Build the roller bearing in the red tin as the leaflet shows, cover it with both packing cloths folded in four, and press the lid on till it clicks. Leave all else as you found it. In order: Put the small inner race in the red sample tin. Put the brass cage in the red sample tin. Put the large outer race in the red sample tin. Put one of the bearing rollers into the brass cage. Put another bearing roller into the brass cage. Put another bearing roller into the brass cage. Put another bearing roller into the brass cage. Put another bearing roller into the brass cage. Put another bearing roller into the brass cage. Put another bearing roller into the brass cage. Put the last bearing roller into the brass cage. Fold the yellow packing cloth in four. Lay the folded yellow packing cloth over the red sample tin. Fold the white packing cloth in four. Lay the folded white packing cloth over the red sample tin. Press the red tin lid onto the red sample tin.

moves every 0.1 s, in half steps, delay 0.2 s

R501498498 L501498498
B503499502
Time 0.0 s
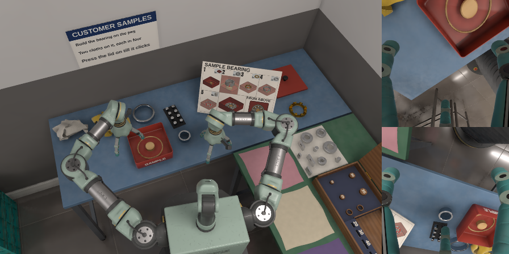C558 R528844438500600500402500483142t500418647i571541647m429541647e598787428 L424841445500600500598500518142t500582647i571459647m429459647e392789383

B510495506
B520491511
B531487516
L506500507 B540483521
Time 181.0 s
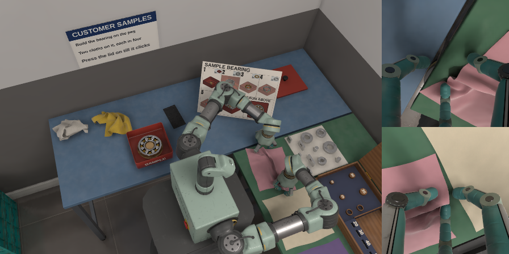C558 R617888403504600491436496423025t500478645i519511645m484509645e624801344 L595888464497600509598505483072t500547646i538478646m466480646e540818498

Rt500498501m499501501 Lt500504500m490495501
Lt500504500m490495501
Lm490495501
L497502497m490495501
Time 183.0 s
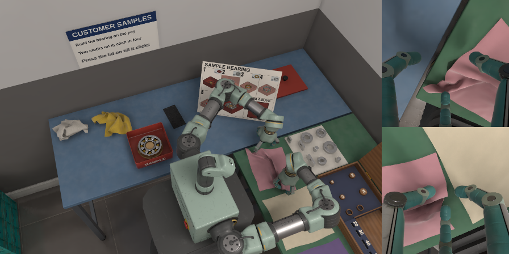C558 R617881403504600491436496423038t500472647i523514647m477514647e624796343 L597878463497600508597505476087t500549647i542476646m451472647e542812497

R509486510504474501500t500499500i502501500m498501500 L528496483496542500500t500495500i495503500m507504500
R509490510505470504500t500498500 L530496481496542500500t500499500i500500501m501500500
R511494510505470504500 L530496481496542500500t500498500i499501500m504502500
R513494511505470504500t500497500i502502500m497501500 L530496481496544500500t500498500i498502500m504502500
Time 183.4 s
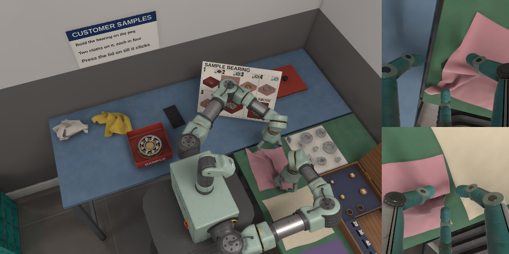C558 R618877404504600493444496417039t500473647i524514647m476514647e624794343 L601877461498600507590505457072t500543646i536479646m459477647e544811496

R513498511506470502500t500499500i501501500m499501500 L531496480496544499500t500499500i499501500m501501500
R511498510506470502500t500496500i503502500m497502500 L532496482496544499500t500498500i499501500m504503500
R511498510506470502500t500499500i502501500m499501500 L533496480496542500500t500494499i493504498m508504498
R510498508505470504500t500496500i504502500m496502500 L532498482496542500500t500499500i499500500m501500500
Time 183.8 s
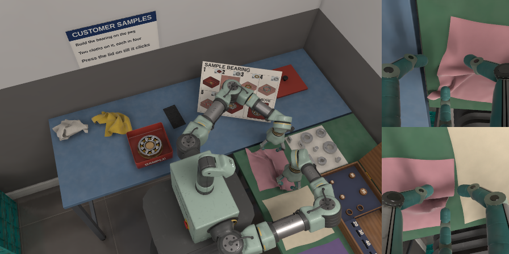C558 R621877407502600497461498408044t500470647i526515647m474515647e624794342 L608877458499600504574503433066t500540646i534481647m463479647e550809493

R506500507503472503500t500499500i501501500m499501500 L528498481496542500500t500498500i497501500m503501500
R506504507503476503500t500497500i503501500m497501500 L525498484496542499500t500492499i490506498m511506498
R506510507504484501500 L518498487496540500500t500497500i499501500m503502500
R506514507502490501500 L515506488498530499500t500493499i492505498m509505498
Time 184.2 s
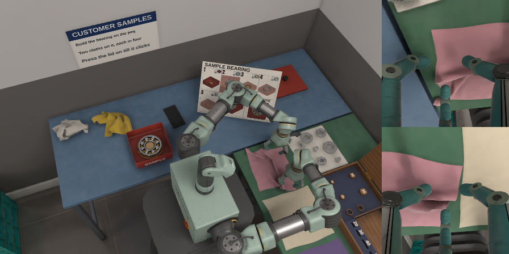C558 R623877409501600499477500403050t500467647i529517647m471517647e624795343 L613877455500600502556502417058t500537646i530482646m467481646e554809490

R504516506 L514516490498518499500t500503501i505497501m497498501
R501514503 L512522492
R500512500 L508520495
L503512497
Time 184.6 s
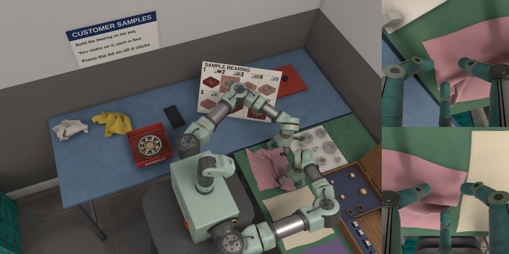C558 R624880410500600500483500401054t500465647i531517647m470517647e624797344 L616879453500600500541500409047t500533646i526485645m473484646e556810488

R499502497
hold
hold
hold
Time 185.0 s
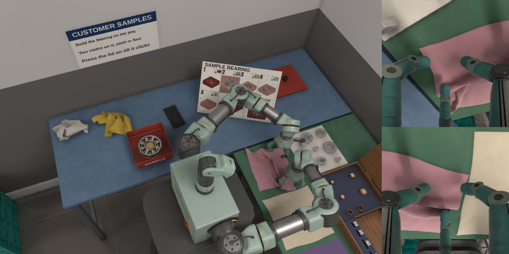C558 R624881411500600500483500401054t500465647i531517647m470517647e624798344 L617882453500600500541500409054t500535647i530483646m470482646e556811487

R499500497 L499502497
R501504498t500501500i499500500m501500500 L498506499t500499500m500501500
R501512498 L498514499t500496499i496502499m505503499
R503520499m502499500 L499518497t500499500i499501500m501501500
R503526499m501500500 L501524498t500497499i497502499m504502499
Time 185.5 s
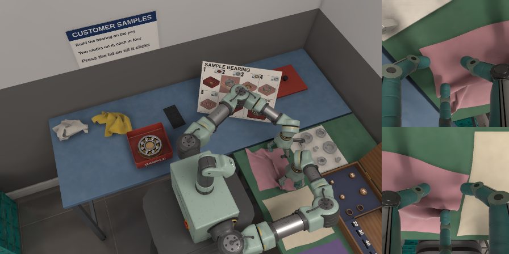C558 R624882411500600500483500401053t500466647i530517647m470517647e624799344 L617883453500600500541500409052t500534646i530483646m471483646e556812487

R504526500 L501524498t500501501i501500501m498499501
R503520499 L501520498
R501514498 L501514498i501499501
L499506497
